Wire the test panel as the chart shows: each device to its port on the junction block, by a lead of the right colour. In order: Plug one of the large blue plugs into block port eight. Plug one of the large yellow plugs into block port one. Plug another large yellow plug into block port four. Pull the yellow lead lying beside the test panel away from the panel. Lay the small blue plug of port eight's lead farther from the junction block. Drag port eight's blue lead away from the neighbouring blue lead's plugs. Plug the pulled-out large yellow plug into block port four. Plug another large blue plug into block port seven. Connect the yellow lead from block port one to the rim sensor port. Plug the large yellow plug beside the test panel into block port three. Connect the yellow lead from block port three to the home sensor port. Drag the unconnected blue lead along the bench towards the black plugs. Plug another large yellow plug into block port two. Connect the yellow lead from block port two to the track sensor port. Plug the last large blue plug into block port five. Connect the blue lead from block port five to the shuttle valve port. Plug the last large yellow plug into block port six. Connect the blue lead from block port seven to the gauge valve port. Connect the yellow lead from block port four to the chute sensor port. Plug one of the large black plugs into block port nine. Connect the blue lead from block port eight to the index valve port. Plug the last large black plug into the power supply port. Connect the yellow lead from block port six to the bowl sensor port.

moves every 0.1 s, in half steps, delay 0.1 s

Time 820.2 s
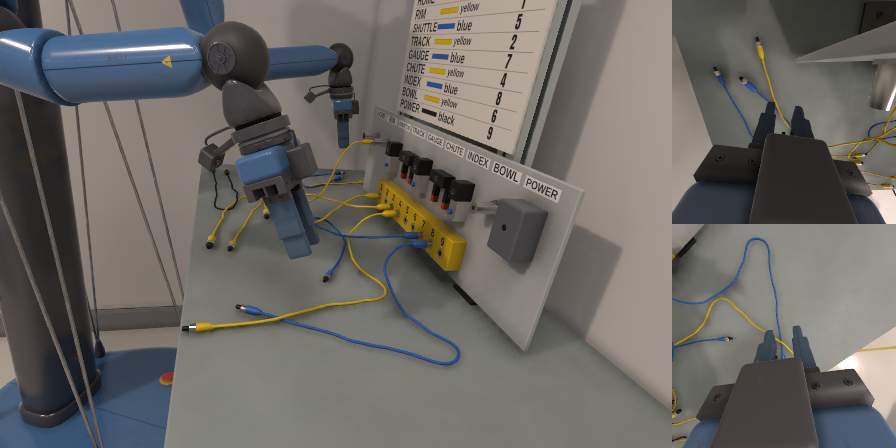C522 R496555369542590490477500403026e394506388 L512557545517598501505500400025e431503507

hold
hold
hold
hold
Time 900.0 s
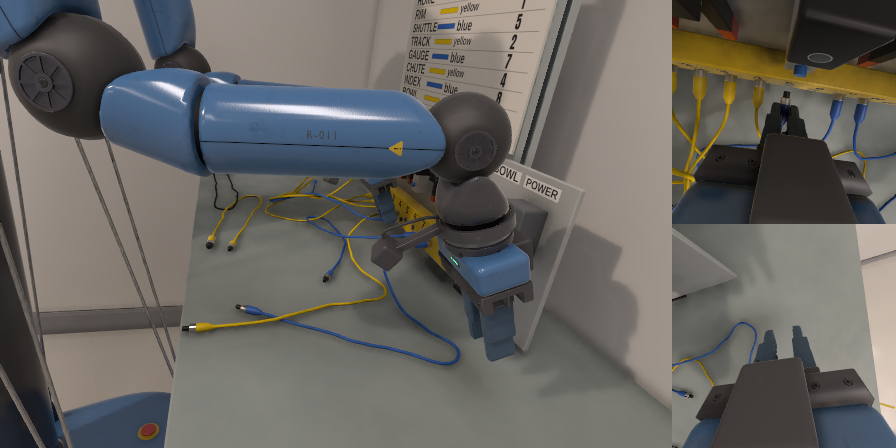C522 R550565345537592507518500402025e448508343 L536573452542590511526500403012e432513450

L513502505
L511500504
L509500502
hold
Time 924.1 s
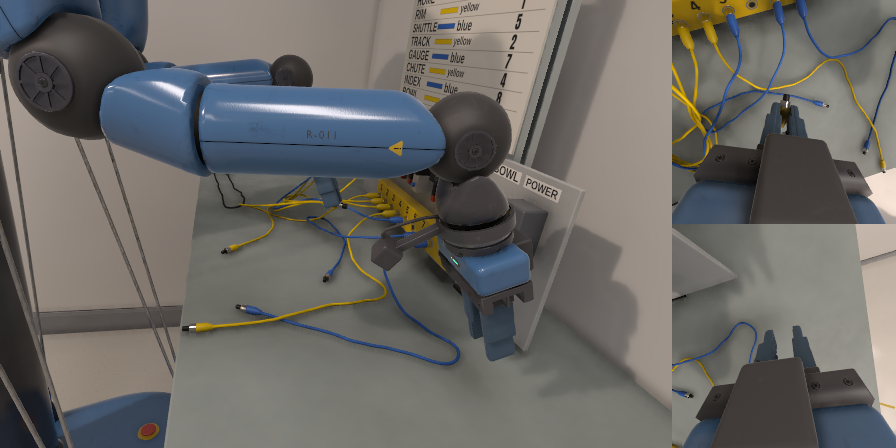C522 R550565345538592507517500402025e448508343 L508562435542590493484500401012e404516453

L576516517500462498500
L574518518501464498500
L570518517502466500500
L558520513500474500500
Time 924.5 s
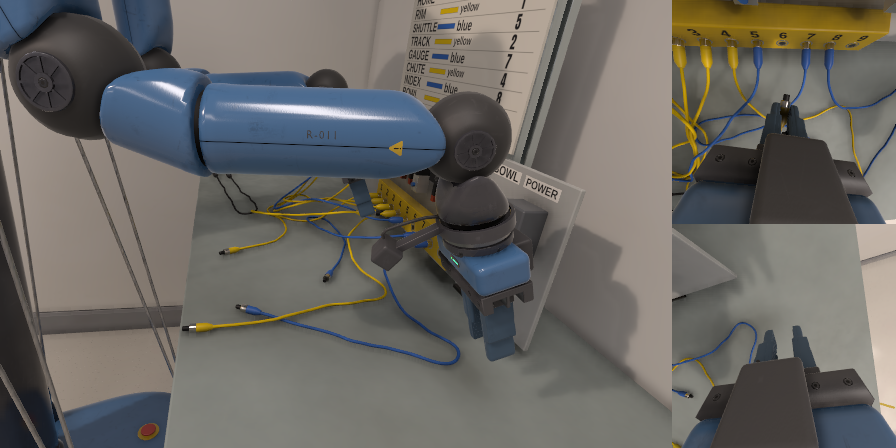C522 R550565345537592507517500402025e448508343 L524566439543590505512500401012e420515450

L543524510500484500500
L531524509
L524520507500498500500
L522512505
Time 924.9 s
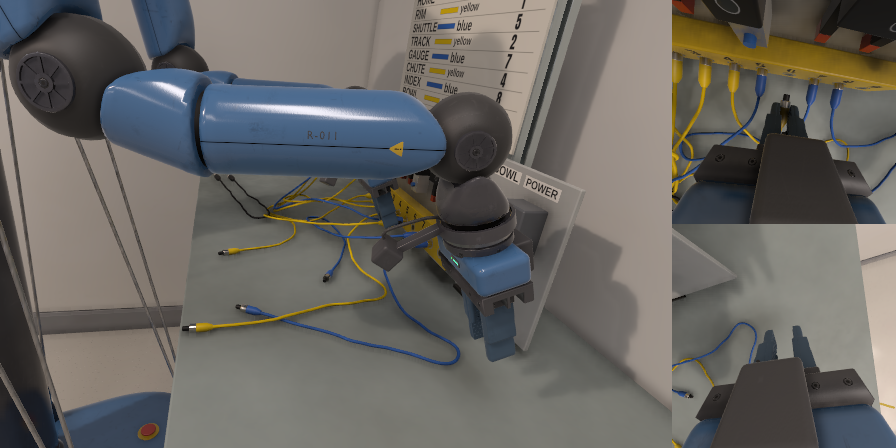C522 R550565345537592507517500402025e448508343 L535571442542590511526500403012e432513448

L520506506
L517500504
L515498505
L515498503
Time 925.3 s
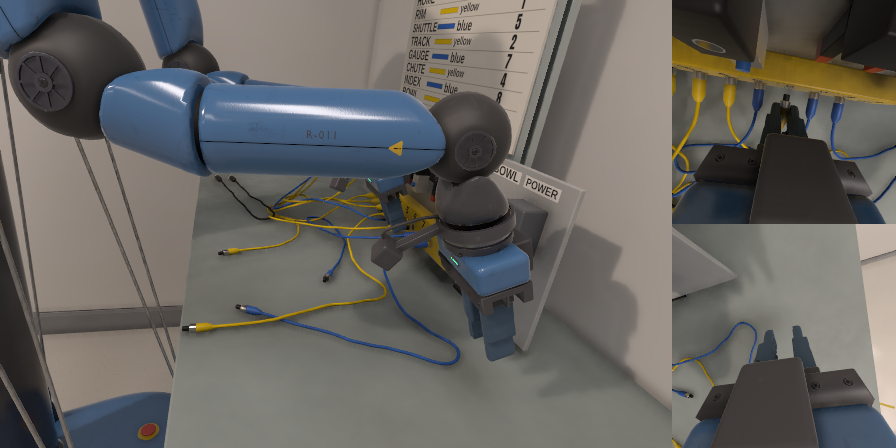C522 R550565345537592507518500402025e448508343 L540573443542590511526500403012e437511448

L513500503
L509500502
hold
hold
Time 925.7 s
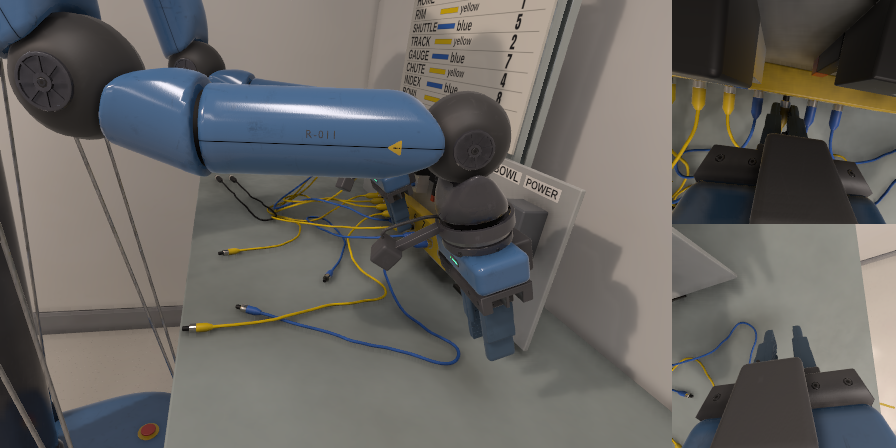C522 R550565345538592507518500402025e448508343 L542573444541590511526500403012e439511448

L504500501
hold
L504500501
hold
L506500501
L511500502
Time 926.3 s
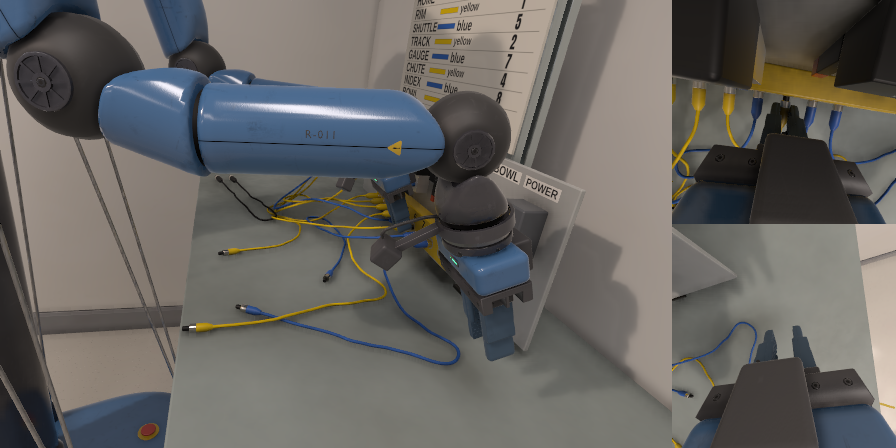C522 R550565345538592507518500402025e448508343 L542573444541590511526500403012e439511448

L517500502
L524498505
L522500505
L515500503
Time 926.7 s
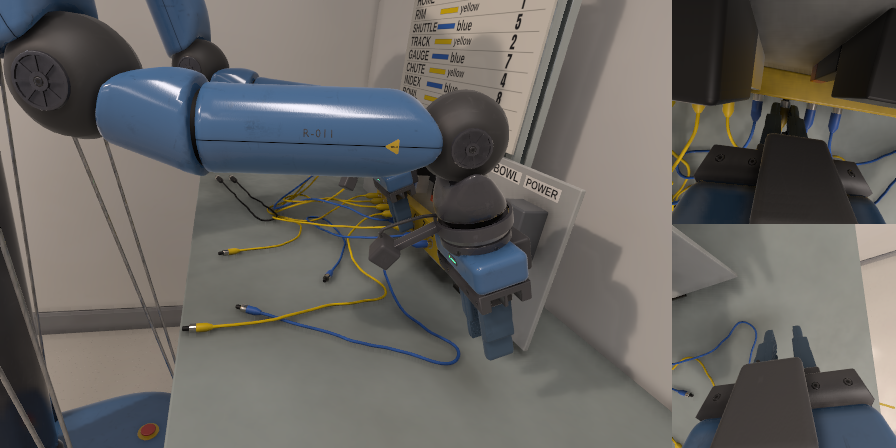C522 R550564345538592507518500402025e448508343 L543573444540591511526500403012e441510448

L504500501
L498500499
L496498499
hold
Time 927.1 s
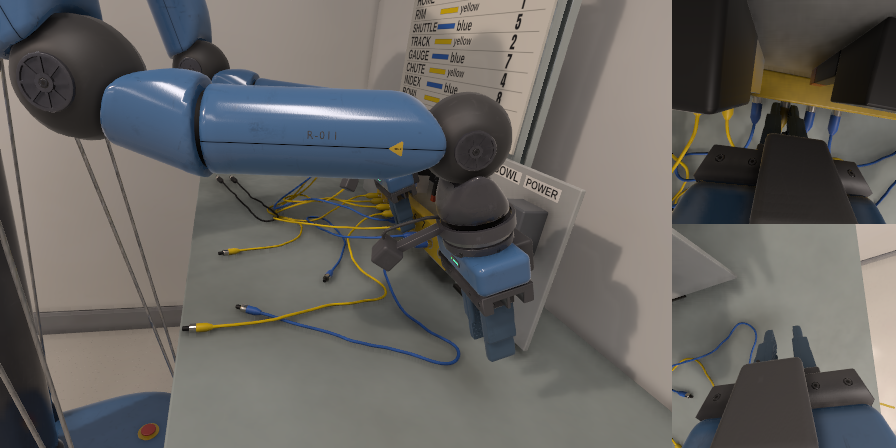C522 R551565345537592507518500402025e448508343 L543573444541590511526500403012e440510448

L496498499
hold
hold
L496498499500500500513
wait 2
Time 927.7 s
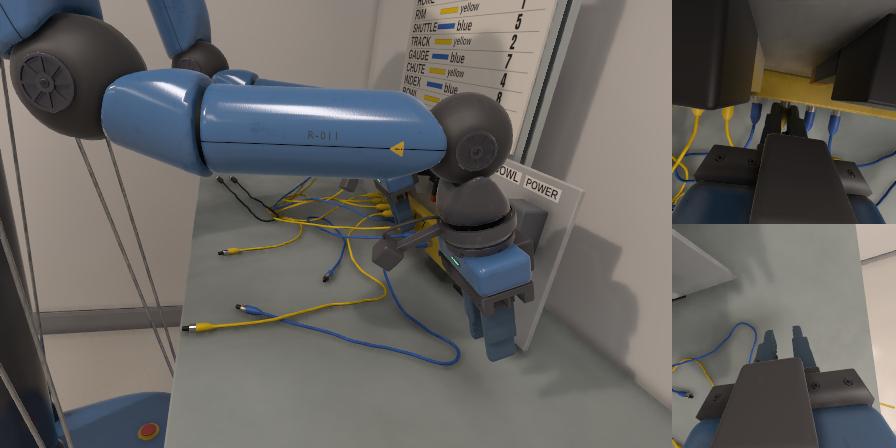C522 R551565345537592507518500402025e448508343 L543573444542590511526500403012e440510448

hold
hold
hold
L500498500
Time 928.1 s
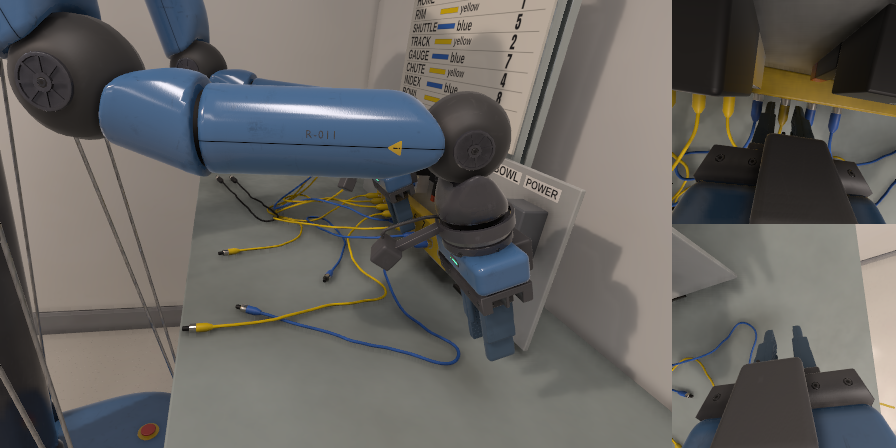C522 R550565345538592507518500402025e448508343 L543573444542590511526500403025e439511448

L498494499
L493480497
L487458497500502500500
L487436495502506501500
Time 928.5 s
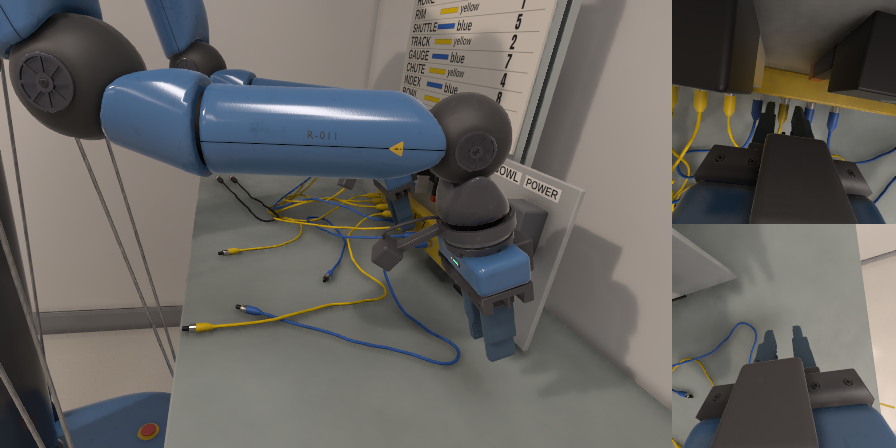C522 R550565345537592507518500402025e448508343 L542570443542590511526500403025e438511448

L488418494505514503500
L495410495507522503500
L499414494507528504500
L500428490505532505500
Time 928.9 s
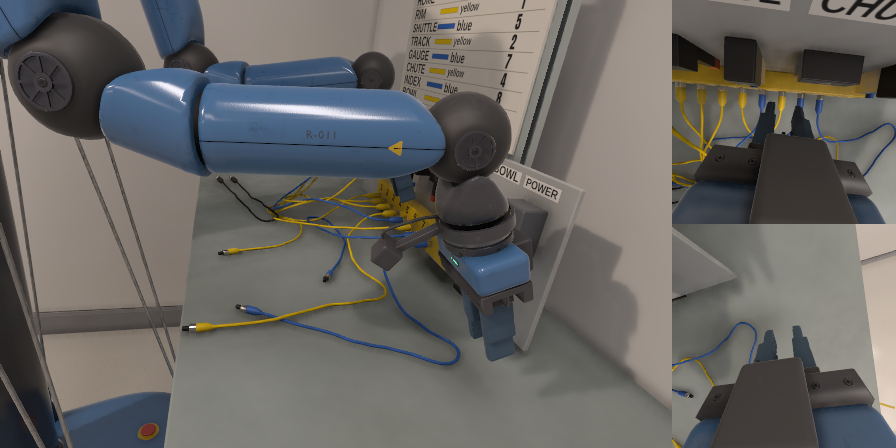C522 R550565345537592507518500402025e448508343 L540552442542590509513504401025e437511448

L499444488503536503500
L496462484501538504500
L495474481499538506500
L495486477499538506500
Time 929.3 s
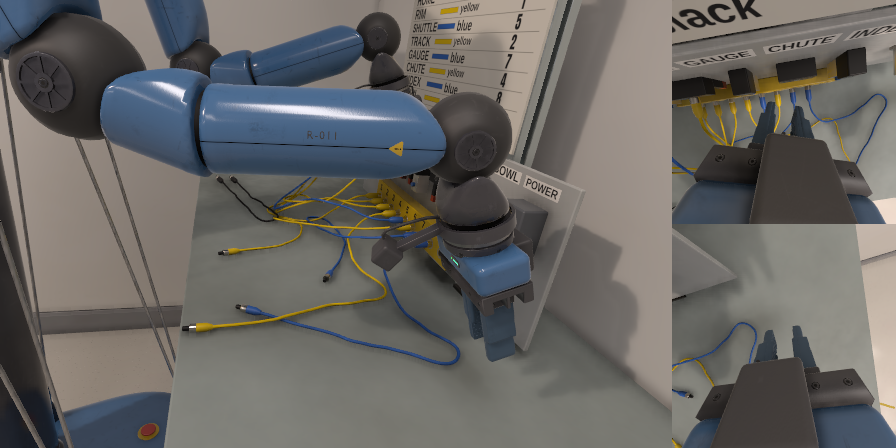C522 R550565345537592507518500402025e448508343 L539541439540592499486506401025e440510448

L492498475501536504500
L489508472501536504500
L485514473499538506500
L480518476499538506500
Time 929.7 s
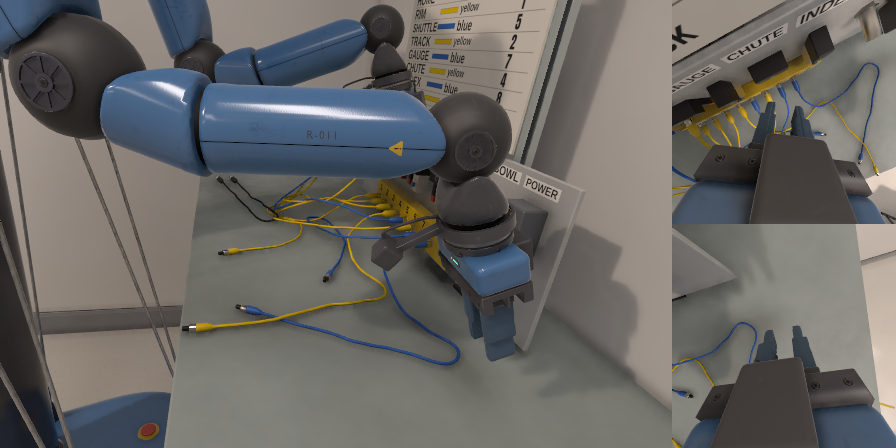C522 R550565345537592507518500402025e448508343 L538541434536593490462505408025e441510448

L475522479501536506500
L471526480501536506500
L468526479501538506500
L469524481501538506500
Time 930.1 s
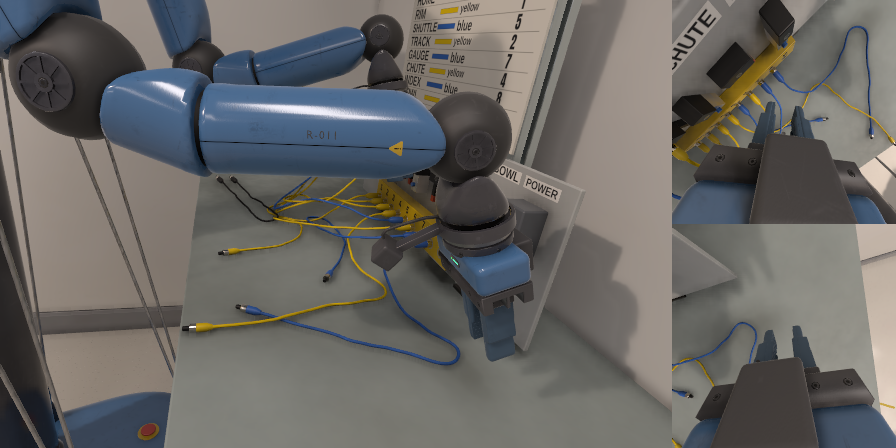C522 R550565345537592507518500402025e448508343 L533545429527594482437503422025e440510448

L467524481501536506500
L466524479503536503500
L464522480503536503500
L464522480503538505500
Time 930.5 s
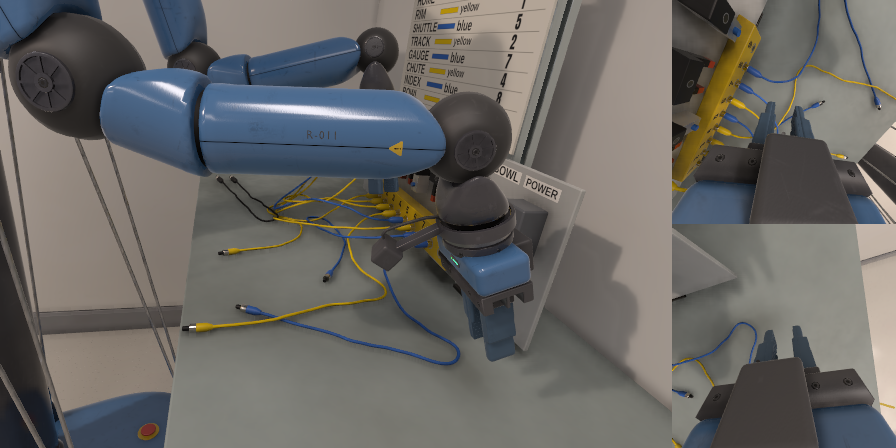C522 R550565345537592507518500402025e448508343 L526551424518596477418502443025e438511448

L464520480505538505500
L464518478505536503500
L464518478505536503500
L464520478505536503500
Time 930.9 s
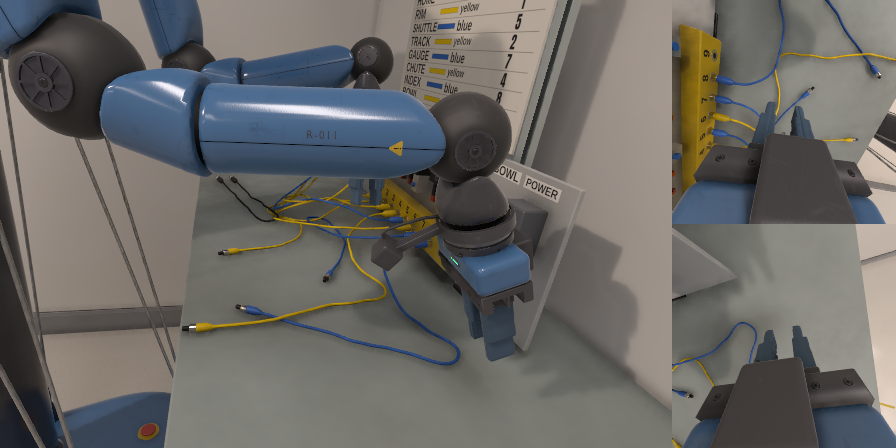C522 R550565345537592507518500402025e448508343 L518556419508597476405500469025e435512447

L464520478505536503500
L469520481504534501500
L474520484504532501500
L478526487504530501500
